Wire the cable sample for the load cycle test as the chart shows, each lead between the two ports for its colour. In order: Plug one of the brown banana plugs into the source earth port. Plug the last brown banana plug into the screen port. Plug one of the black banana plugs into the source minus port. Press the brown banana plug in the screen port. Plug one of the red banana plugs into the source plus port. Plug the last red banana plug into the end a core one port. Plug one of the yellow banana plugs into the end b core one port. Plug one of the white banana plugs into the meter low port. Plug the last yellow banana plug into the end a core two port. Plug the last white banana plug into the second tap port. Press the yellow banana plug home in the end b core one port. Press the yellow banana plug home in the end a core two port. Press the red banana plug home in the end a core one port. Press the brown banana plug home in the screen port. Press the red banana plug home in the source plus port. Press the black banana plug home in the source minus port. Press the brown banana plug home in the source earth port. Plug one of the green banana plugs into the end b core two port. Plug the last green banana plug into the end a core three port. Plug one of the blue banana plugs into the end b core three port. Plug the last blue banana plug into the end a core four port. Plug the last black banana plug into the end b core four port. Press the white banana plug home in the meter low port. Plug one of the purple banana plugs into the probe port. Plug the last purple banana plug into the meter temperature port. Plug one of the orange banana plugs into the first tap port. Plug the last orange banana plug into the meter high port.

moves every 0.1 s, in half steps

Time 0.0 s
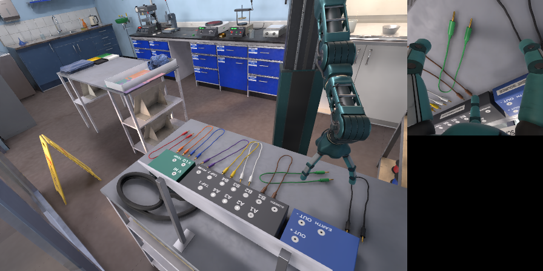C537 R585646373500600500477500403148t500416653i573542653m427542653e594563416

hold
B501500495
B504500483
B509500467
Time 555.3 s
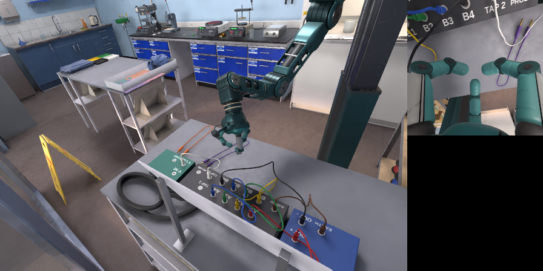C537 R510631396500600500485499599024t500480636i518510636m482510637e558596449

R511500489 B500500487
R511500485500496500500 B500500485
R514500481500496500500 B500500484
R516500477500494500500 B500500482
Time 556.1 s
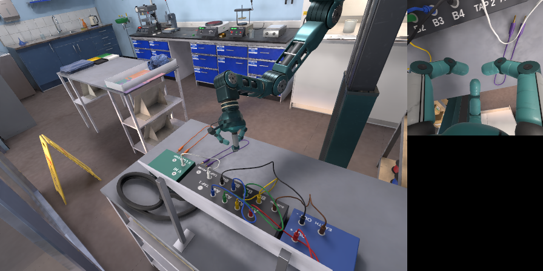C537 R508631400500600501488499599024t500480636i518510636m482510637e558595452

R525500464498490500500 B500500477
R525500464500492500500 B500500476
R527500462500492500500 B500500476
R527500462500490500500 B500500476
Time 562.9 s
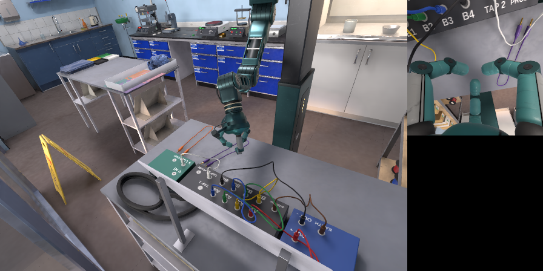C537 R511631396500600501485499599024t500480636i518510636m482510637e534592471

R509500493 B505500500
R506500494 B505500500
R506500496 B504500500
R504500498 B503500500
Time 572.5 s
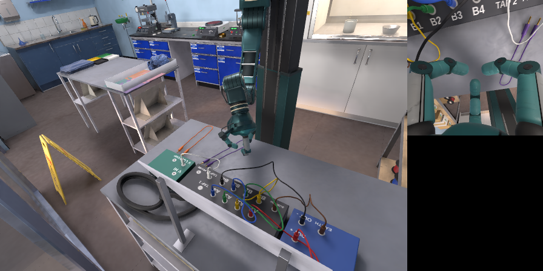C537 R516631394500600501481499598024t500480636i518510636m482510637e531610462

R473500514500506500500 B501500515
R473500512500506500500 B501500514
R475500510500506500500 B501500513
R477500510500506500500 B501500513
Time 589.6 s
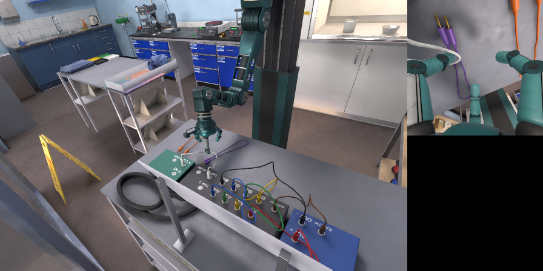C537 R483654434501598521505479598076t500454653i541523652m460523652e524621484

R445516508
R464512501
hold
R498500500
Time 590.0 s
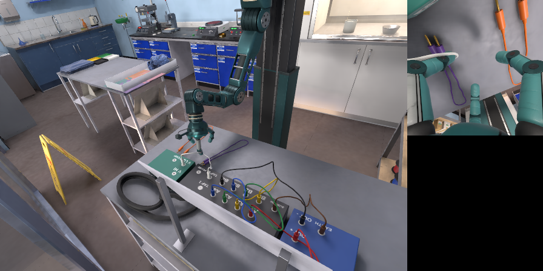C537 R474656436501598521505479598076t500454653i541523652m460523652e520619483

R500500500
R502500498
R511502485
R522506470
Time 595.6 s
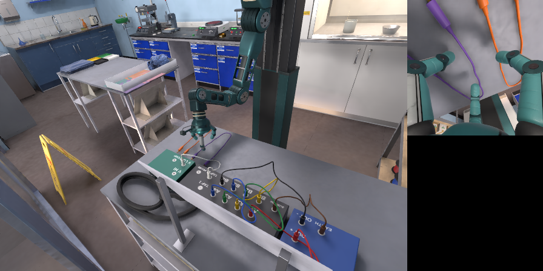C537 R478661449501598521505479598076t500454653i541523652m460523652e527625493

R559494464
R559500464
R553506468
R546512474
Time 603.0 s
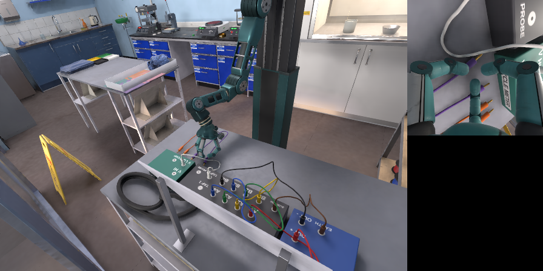C537 R477664423477586454405470492023t500480636i517510636m483510636e524609490

R502518496500498500500
R502520494
R500516496498500498500
R500512498498500496500
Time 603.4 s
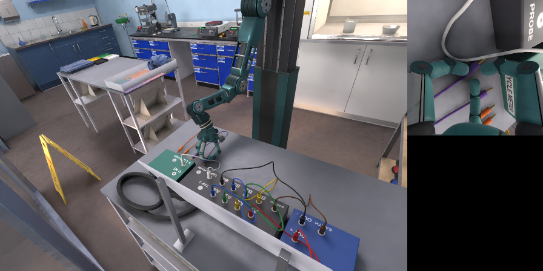C537 R477668422478586453405471491023t500480636i517510636m483510636e524608489

R502508498498500494500
R502506498498500494500
R502504498498500496500
hold
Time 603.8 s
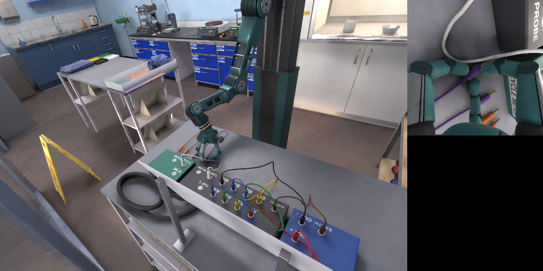C537 R478669421481586452404474491023t500480636i517510636m483510636e522608489

R500500500
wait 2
R500500502
R502500504
R502500504
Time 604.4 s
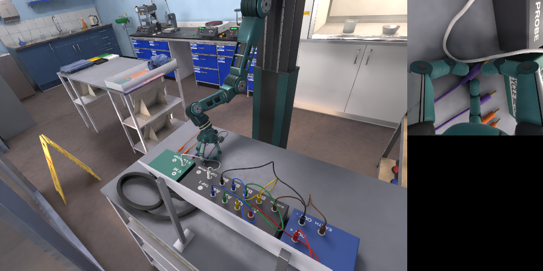C537 R478669422481586452404474491023t500480636i517510636m483510636e523608489

hold
hold
R500502500t500503500i498499500m502499500
R500504500t500505500i496498500m504498500
Rt500505500m504497500
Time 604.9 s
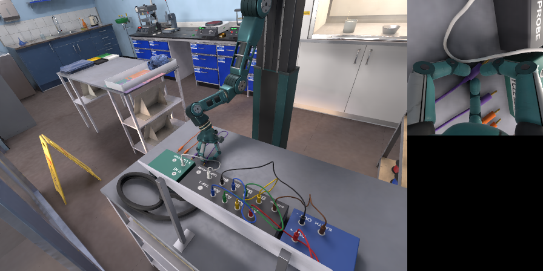C537 R478670422481586452404474491017t500483636i515508636m485509636e523608489

Rt500504500i496498500m504498500
Rt500499500i499500500m501500500
Rt500501499i497498498m503499498
Rt500501498m503498497
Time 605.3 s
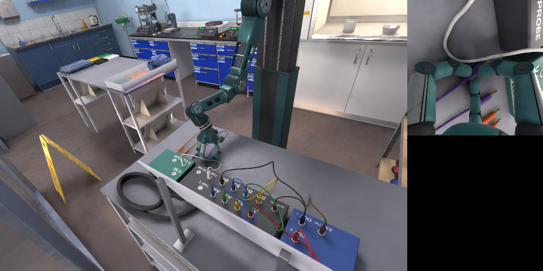C537 R478670422481586452404474491013t500485636i512507635m487507636e523608489

Rt500503499i497498498m504498498
Rt500502500i498499500m502499499
Rt500502499
Ri500500501m503498498
R500494500
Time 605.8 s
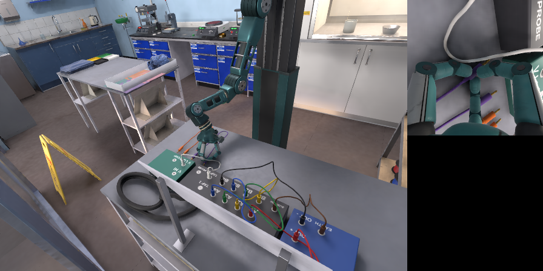C537 R478670422481586452404474491011t500485636i511506635m487507636e523608489

R500486500
R500482500
R500480500i499500499m502498498
R500476500
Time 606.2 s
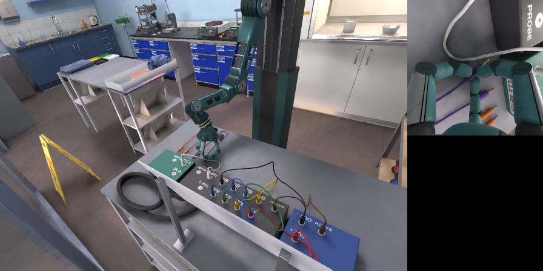C537 R478666422481586452404474491011t500485636i511506635m487507636e523608489

R500472498
R500480500
Rt500501499m502499499
hold
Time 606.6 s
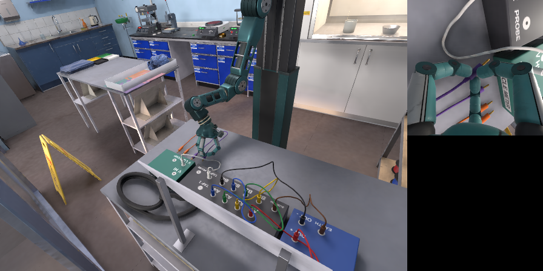C537 R478662422481586452404474491011t500485636i510506634m487507636e523608490

hold
R506482504498508498500t500502499
R511464509498516498500
R519448512498524496500
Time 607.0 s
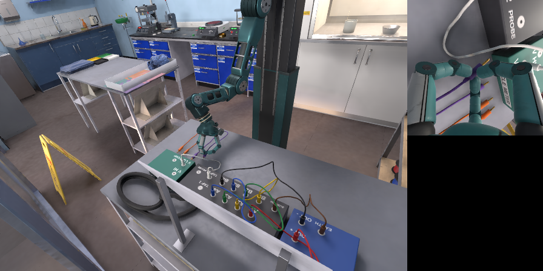C537 R479659423479586453403475497011t500486636i510506634m487507636e525609491

R525438512496532494500
R525436510497534492500
R525440508497534490500
R522446502497534488500i499499500m503498498
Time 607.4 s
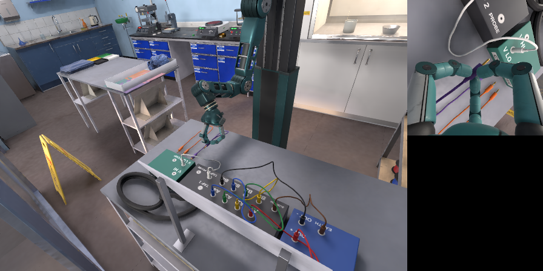C537 R484645425473586457404481521011t500486636i510506634m487507636e531612495

R518450497499532486500t500502499
R519452493503530484500
R519456489505528482500
R517462485504530480500
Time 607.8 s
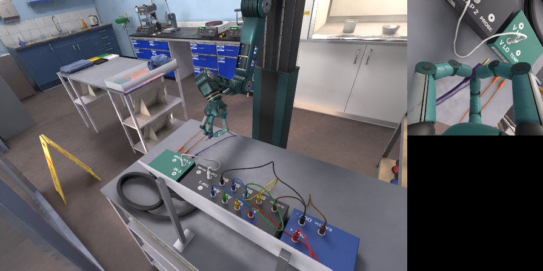C537 R488636425473589463409490540010t500486636i510506634m487507636e530611493

R514466481504530480500
R512472479502530480500
R508478477499530482500
R506482476497530484500
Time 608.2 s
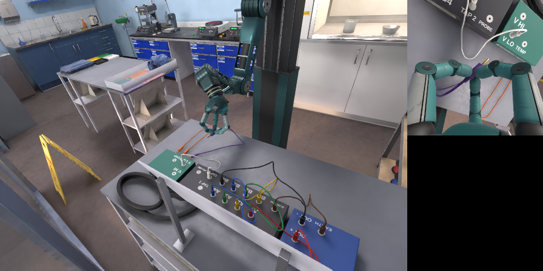C537 R491629420480593471421503562010t500486636i510506634m487507636e528609489

R502484476497530482500
R500488474497530482500
R498492474497530482500
R496494472498530480500
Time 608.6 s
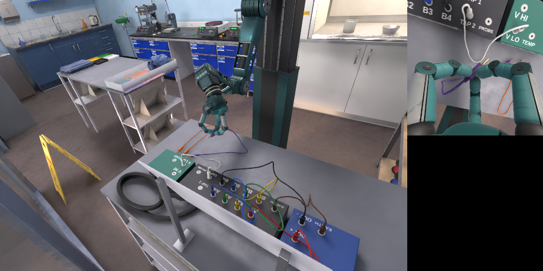C537 R491626414486595473438513578010t500486636i510506634m487507636e526608486

R492496471498528480500
R490498473496528480500
R488502473496528478500
R488506475496528478500
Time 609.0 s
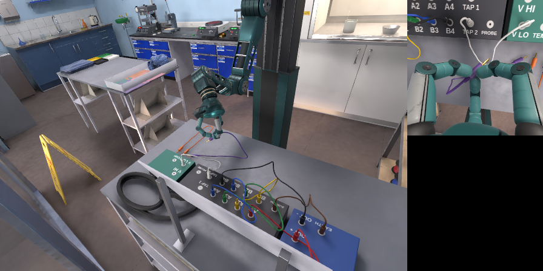C537 R490626408496596473459523588010t500486636i510506634m487507636e524606483

R486506475496526478500
R484510475496526478500
R482512475496526478500
R482514477496526478500
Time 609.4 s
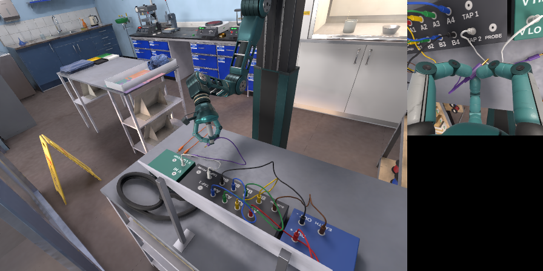C537 R486628403507595470482531593010t500486636i510506634m487507636e521604481

R481516480494526477500
R479518480494526477500
R477520480494526475500
R477522482494524475500
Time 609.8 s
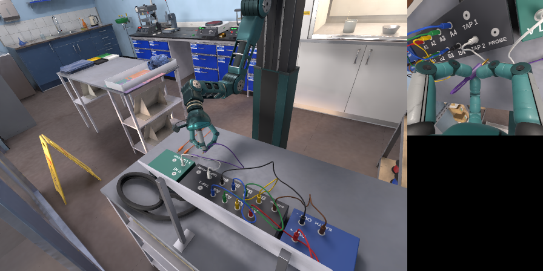C537 R482632398518591464507536593010t500486636i510506634m487507636e518603480

R479524484492524475500
R479526486492524475500
R479526488492524475500
R479526488492524475500
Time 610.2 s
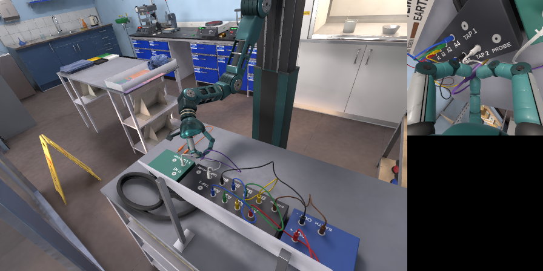C537 R478638395528585455530537588010t500486636i510505634m487507636e516602480

R479528490492524475500
R481528492492522475500
R482528495492520475500
R486532497495514484500
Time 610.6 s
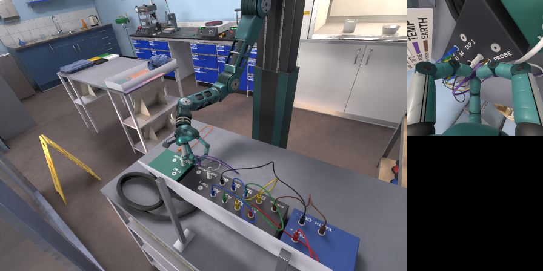C537 R474643393535576445551534579010t500486636i509505634m487507636e513601481

R492534495
R496522496
R500508498
hold
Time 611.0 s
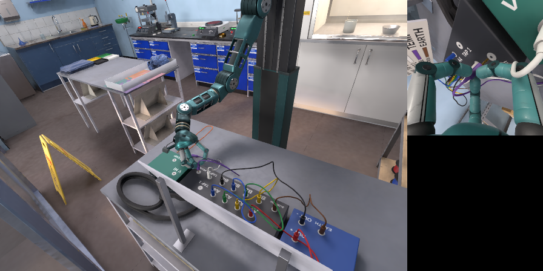C537 R473648392535574443553534578010t500486636i509505634m487507636e512600480

hold
R500504504
R500508504
R500510502
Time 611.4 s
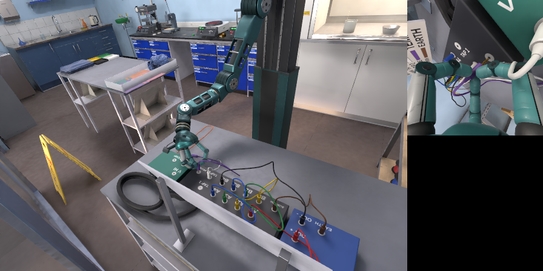C537 R473649393535575443553534578010t500486636i509505634m487507636e512600480

R500508502
R500506500
R500506500
R500504500
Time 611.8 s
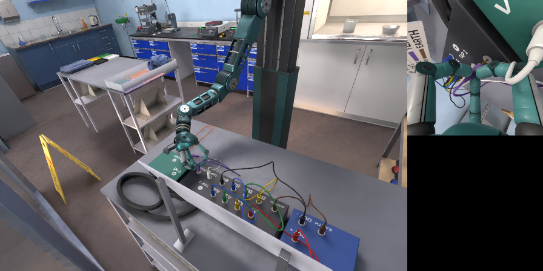C537 R473650393535574443553534578010t500486636i509505634m488507636e512600480

hold
hold
hold
R500500502500502498500
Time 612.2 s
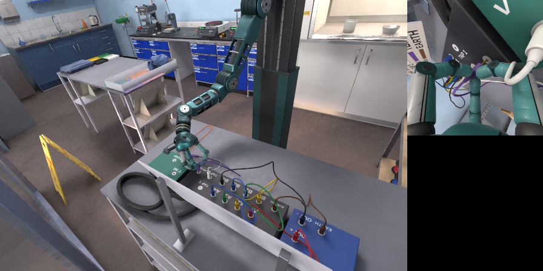C537 R473650393535574443553534578010t500486636i509505634m487507636e512600480

R498500502502502498500
R496502504504500500500
R496502506506498502500m503498499
R495502508510498507500
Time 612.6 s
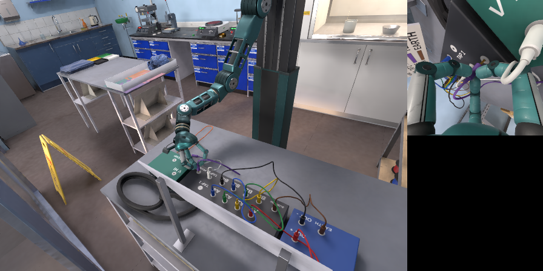C537 R472651394535577446553531579010t500485636i509505634m487507636e511600480

R496502506513498509500
R496502504515496509500
R496500504515496511500
R496500504515496511500
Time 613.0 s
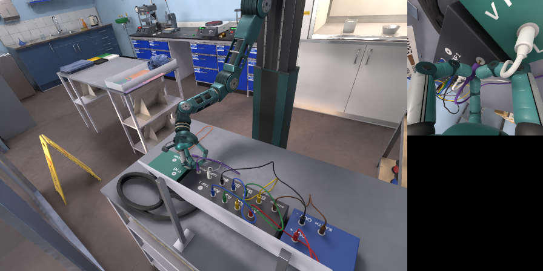C537 R471651395530585456549526583010t500485636i509505634m487507637e512599479

R498500502515498511500
R500500500515496511500
R500500500515496511500
R498500500510498507500
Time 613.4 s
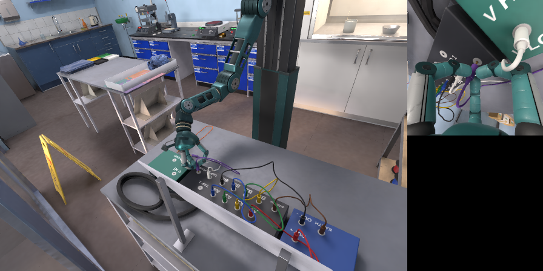C537 R471651396524590465545521586010t500485636i509505634m487507637e513598476

R500500500504500502500
hold
hold
Ri500500501
Rt500501499i502501501m501499498
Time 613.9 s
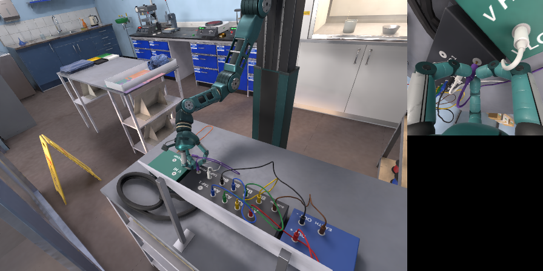C537 R471651396523591466545520587010t500485636i509505634m487507637e513598476

Rt500498500i505503502m498501499
Rt500495500i507504502m496502500
Ri506504501m496502500
Ri505503500
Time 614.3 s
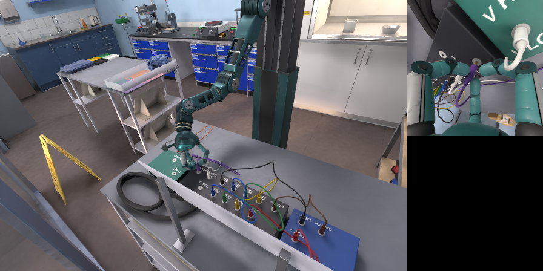C537 R471651396523591467545520587020t500481636i515509636m484509636e513598476

Ri503502500
hold
R500500498502500502500i502501501
R500500498506498504500
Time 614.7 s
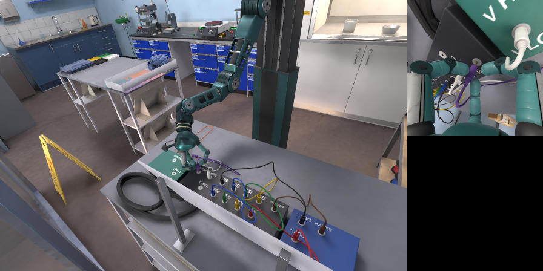C537 R471651396523592467545520587024t500480636i518510636m483510636e513598476

R502500496511496509500
R502498494517494513500
R503496492523492518500i499500500
R503498492527492520500
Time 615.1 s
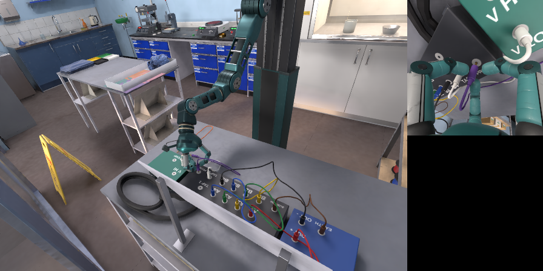C537 R471651395515597479540513591024t500480636i518511637m483510636e514597472

R505498492527492520500
R504498494521494518500
R504498496513496511500
R502498498508498507500
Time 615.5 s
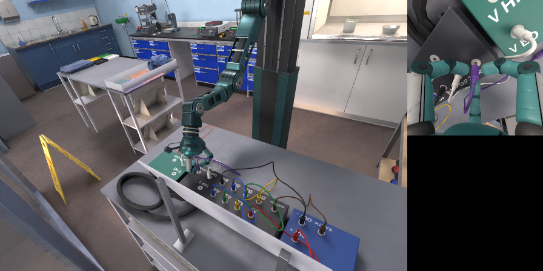C537 R471651394504600495535503594023t500480636i518510637m483510636e515594466

hold
R500502502
hold
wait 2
Rt500505500i495497500m504498500
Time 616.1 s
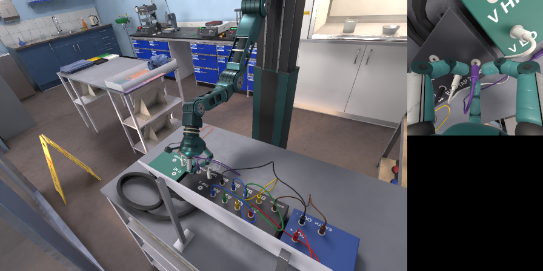C537 R471651394503600496534503594023t500480636i518510637m483510636e516594466

R500498500
Rt500505500m504498500
Rt500504500i495497500m504497500
Rt500504500i495497500m504497500
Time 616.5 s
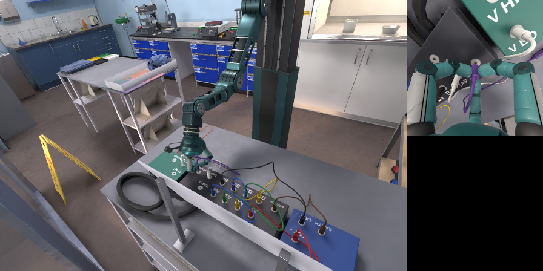C537 R471651394503600496534503594012t500486636i512507637m487508637e516594466

Rt500504500i495497500m505497500
Rt500502498i497498497m504498497
Rt500507494i489494491m511494491
Rt500512490i483490484m517490484
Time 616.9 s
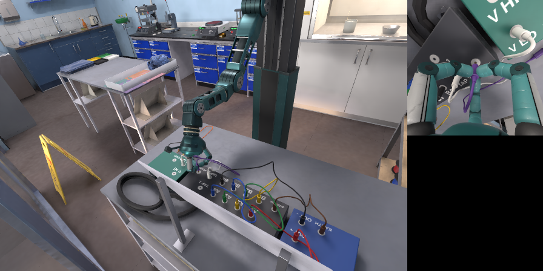C537 R471651394503600496534503594008t500488636i510506637m489506637e516594466

Rt500509493i487492488m514492488
hold
hold
R502502498
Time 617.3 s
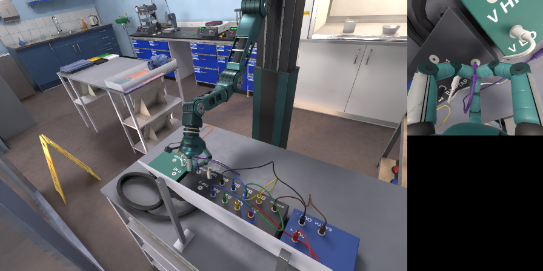C537 R471651394503600496534503594007t500488636i510506636m489506636e516594466

R502506498
R502508500
R500510500t500510492i485491487m515491487
R500512500t500512491i483490485m517490485
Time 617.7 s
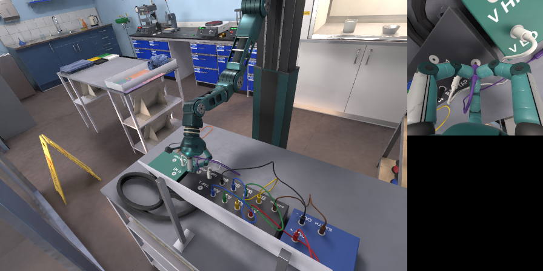C537 R471651394503600496534503594007t500488635i510506636m489506636e516594466

R500514500t500513490i482489483m519489483
R502512500
R502512500
R502514502
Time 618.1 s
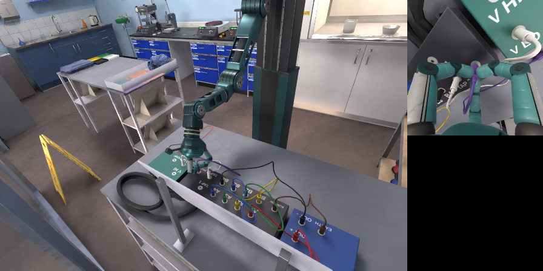C537 R471653394503600496534503594007t500488635i510506636m489506636e516594466

R502516502
R502518502
R502520502
R502522502
